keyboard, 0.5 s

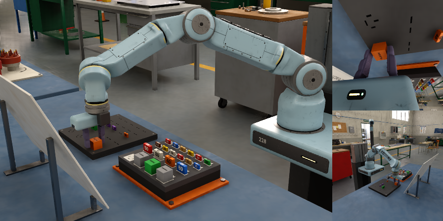R -203 498 1114, -1 100 0, 80 0 61, 35. Base. Camera 537, -1 35 94, 100 2 0

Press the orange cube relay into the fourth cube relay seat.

> x35
